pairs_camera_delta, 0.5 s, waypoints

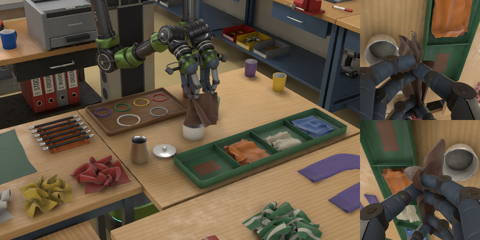R 54 -88 1749, 23 94 25, -45 -12 88, 0, tips 0 -6 145, 12 9 145, -12 7 147. L 117 -105 1783, 10 98 19, 49 12 -86, 0, tips 0 0 144, 12 -14 144, -12 -10 149. Base. Camera 1003, 1 -86 -50

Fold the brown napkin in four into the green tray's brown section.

R: position x=+2 y=+19 z=-42 rotation rx=-2.6 ry=+1.3 rz=-2.2 thumb thumb_x=+0 thumb_y=+18 thumb_z=-9 index index_x=+0 index_y=-10 index_z=-4 middle middle_x=+0 middle_y=-17 middle_z=-8 | L: position x=+1 y=+20 z=-42 rotation rx=-3.6 ry=+0.7 rz=-1.3 thumb thumb_x=+0 thumb_y=-13 thumb_z=-7 index index_x=+0 index_y=+1 index_z=-1 middle middle_x=+0 middle_y=+21 middle_z=-9 | base forward=+0 left=+0 turn_left=+0.0
